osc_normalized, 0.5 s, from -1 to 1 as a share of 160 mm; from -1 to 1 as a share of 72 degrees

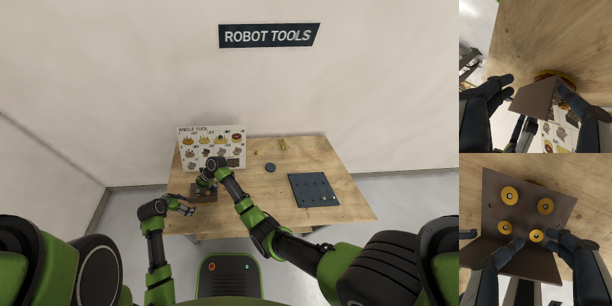R 464 123 92, 0 0 -100, 43 -90 0, 33, tips 0 -26 146, 12 24 147, -12 25 147. L 393 210 87, 17 -61 -77, 76 58 -29, 69, tips 0 44 145, 12 -42 146, -12 -42 147. Base. Head 0 52. Camera 108 1 887, 62 0 -78, 0 -100 0

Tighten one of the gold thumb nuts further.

[-0.011, 0.001, -0.104, 0.000, 0.000, 0.000, 0.47, 0.000, 0.000, 0.000, 0.000, 0.000, 0.000, 0.000, 0.000, 0.000, 0.000, 0.000, 0.000, 0.000, 0.000, 0.000, -0.10, 0.000, 0.000, 0.000, 0.000, 0.000, 0.000, 0.000, 0.000, 0.000, 0.000, 0.000, 0.000, 0.000, 0.000]
